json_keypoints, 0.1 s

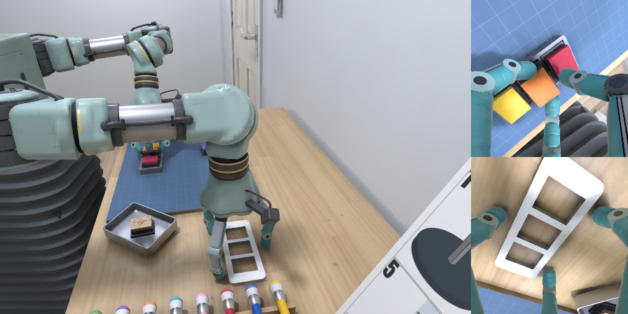R 640 -335 14, -1 0 -100, -98 -19 1, 99, tips 0 -58 147, 50 29 147, -50 28 146. L 424 -23 53, 3 -45 -89, 20 -87 45, 33, tips 0 20 143, 25 -10 145, -24 -9 145. Base. Camera 668 -758 412, -3 88 -47, 100 2 -3
{"right": {"points": [641.4, -334.4, 134.4, 699.0, -323.4, 13.9, 582.0, -346.0, 14.8], "thumb": [0.0, -57.7, 146.7], "index": [49.9, 28.8, 146.6], "middle": [-49.9, 28.5, 146.5]}, "left": {"points": [420.1, 31.6, 159.7, 428.9, -45.6, 64.5, 418.2, 0.2, 41.0], "thumb": [0.0, 20.0, 143.3], "index": [25.0, -9.8, 145.4], "middle": [-24.2, -9.5, 145.4]}, "base": [0.0, 0.0, 0.000]}

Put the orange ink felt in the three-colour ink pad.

{"right": {"points": [641.4, -334.9, 134.0, 698.9, -323.6, 13.6, 582.4, -346.1, 14.4], "thumb": [0.0, -57.7, 146.5], "index": [49.9, 28.9, 145.8], "middle": [-49.8, 28.8, 146.5]}, "left": {"points": [422.4, 34.0, 156.3, 429.5, -37.1, 58.0, 421.8, -4.3, 41.0], "thumb": [0.0, 19.8, 143.2], "index": [14.2, -7.8, 142.1], "middle": [-13.7, -7.5, 141.4]}, "base": [0.0, -0.1, 0.000]}
